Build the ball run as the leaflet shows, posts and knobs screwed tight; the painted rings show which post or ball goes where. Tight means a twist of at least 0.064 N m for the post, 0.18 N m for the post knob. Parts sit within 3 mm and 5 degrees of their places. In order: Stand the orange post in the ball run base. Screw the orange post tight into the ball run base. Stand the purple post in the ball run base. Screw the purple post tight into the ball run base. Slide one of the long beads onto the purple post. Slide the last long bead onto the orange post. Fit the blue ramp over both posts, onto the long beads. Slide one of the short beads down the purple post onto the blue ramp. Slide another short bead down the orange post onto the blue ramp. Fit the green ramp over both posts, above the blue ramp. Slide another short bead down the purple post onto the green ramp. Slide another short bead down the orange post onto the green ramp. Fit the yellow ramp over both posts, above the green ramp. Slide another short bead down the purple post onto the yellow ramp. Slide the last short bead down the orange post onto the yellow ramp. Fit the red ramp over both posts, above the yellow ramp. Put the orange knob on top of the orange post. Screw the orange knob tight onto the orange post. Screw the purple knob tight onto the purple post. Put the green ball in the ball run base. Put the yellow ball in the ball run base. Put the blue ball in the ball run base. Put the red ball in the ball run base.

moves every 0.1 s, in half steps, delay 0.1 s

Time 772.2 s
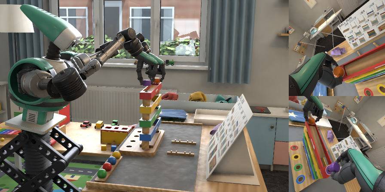C511 R504556616500600500590500544018t515524624i515568626m507545563r490543556l478542551e437549551 L518562685500600501400500507019t514477624i515432625m507455570r490458562l478459556e452531761

Li503514496
Lt497485497i504515496
Lt496484496i505515495
Lt495482497i505516496
Lt495481497i504516496
Lt496480498i503517496
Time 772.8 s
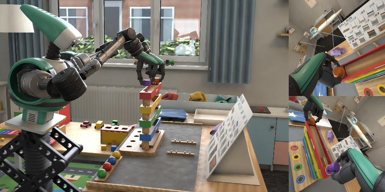C511 R504556616500600500590500544018t515524624i515568626m507545563r490543556l478542551e437549551 L518562684500600500400500506016t509475625i524434626m507455570r490458562l478459556e452531761

Rt502508499 Lt497479497i501517495
Lt498480497i498515496
Lt490496498i504499500
Lt488500498i504495501
Lt491503499i505494501
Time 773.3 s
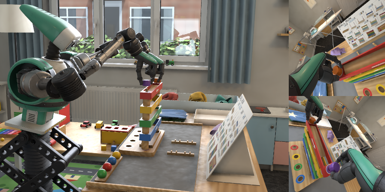C511 R504556616500600500590500544018t516523624i515568626m507545563r490543556l478542551e437549551 L517562684500600501400500507007t500470625i532441625m507455570r490458562l478459556e452531761

Lt501505499i499493500
Lt511508500i491491500
Lt517509500i484491500
L502504501t516507500i484494500
Lt510499499i491503499
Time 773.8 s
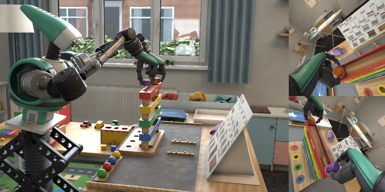C511 R504556616500600500590500544018t516523624i515568626m507545563r490543556l478542551e437549551 L518562685500600501400500507023t508479624i522427625m507455570r490458562l478459556e452531762

Lt505490498i497511498
Lt502483497i501517497
Lt498485497i502515497
Rt500508498 Lt497485497
Lt497485497i503514496
Lt496484497i504515496
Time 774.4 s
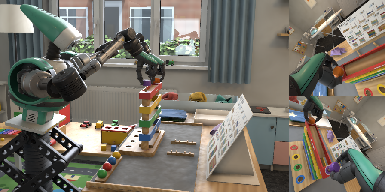C511 R504556616500600500590500544018t516523624i515568626m507545563r490543556l478542551e437549551 L518563685500600501400500507018t513476624i516432625m507455570r490458562l478459556e452532762

Lt496483497i505516496
Lt495482497i504516496
Lt495481497i503517496
Lt496480497i502518495
Lt498480497i500516496
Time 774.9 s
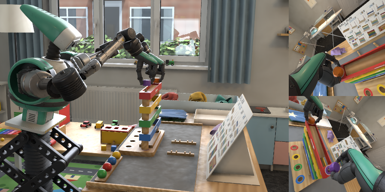C511 R504556616500600500590500544018t516523624i515568626m507545563r490543556l478542551e437549551 L517562684500600500400500507013t506474625i527437625m507455570r490458562l478459556e452531761

Lt491495499i505501500
Lt489498499i504497501
Lt490500499i504495501
Lt498502499i501494500
Lt507507500i494492500
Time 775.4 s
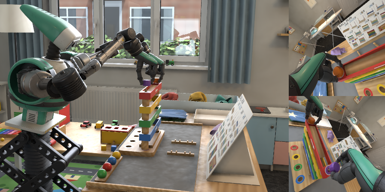C511 R504556616500600500590500544018t516523624i515568626m507545563r490543556l478542551e437549551 L518563685500600501400500507010t495472624i534437626m507455570r490458562l478459556e452532762

Lt515509500i486491500
Rt499508499 Lt517508500i483493500
Lt512502499i488499499
Lt507493498i495508498
Lt503485497i500515497
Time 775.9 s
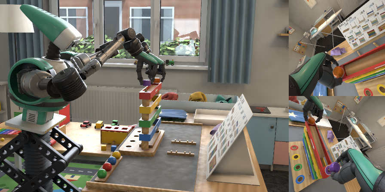C511 R504556616500600500590500544018t515523624i515568626m507545563r490543556l478542551e437549551 L518563685500600501400500507023t513480624i516428625m507455570r490458562l478459556e452532762

Lt502484497i501516497
Lt498485497i502514497
Lt497485497i503514497
Lt497484497i505515496
Lt496483497i505515496
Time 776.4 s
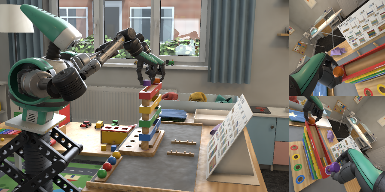C511 R504556616500600500590500544018t514523624i515568626m507545563r490543556l478542551e437549551 L518563685500600500400500507018t513476624i516432625m507455570r490458562l478459556e452532762

Lt495482497i505516496
Lt495481497i504517496
Lt496480497i503518496
Rt502508498 Li500517496
Lt499481497i498514496
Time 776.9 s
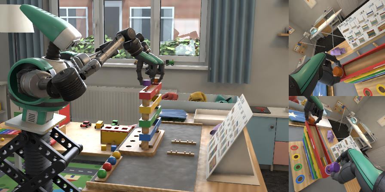C511 R504555616500600500590500544018t515523624i515568626m507545563r490543556l478542551e437549551 L517562684500600501400500507010t505473625i529440625m507455570r490458562l478459556e452531761

Lt490497499i504499500
Lt488499499i504495501
Lt492502499i504494501
Lt502505499i497492500
Lt512509500i489491500
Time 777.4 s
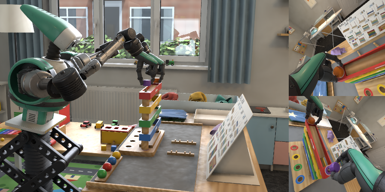C511 R505556616500600500590500544018t516523624i515568626m507545563r490543556l478542551e437549551 L518563685500600500400500507013t496473625i534435626m507455570r490458562l478459556e452532762

Lt517509500i483492500
Lt515505500i486496500
Lt509497499i492504499
L503504502t504488498i498512498
Lt502483497i501516497
